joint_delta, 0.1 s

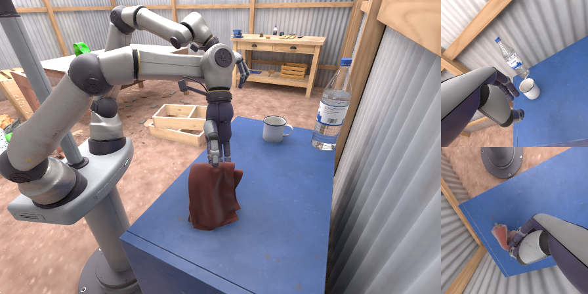R joints -24 49 61 -47 91 -68, 592 -243 148, 16 -91 -38, -7 38 -92, 0, tips 18 50 134, 23 63 139, 5 59 137, -14 74 134. L joints -19 19 95 -48 31 38, 608 180 204, 17 -2 -98, -98 11 -17, 31, tips 17 -28 137, 25 -75 138, 6 -75 138, -14 -75 134. Camera 658 -655 463, -11 83 -54, 99 12 -2

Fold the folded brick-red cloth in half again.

R476519543481489562500t503524488i498480491m500491495r500500500 L500500500500500500499t500500500i500499500m500499499r500500500
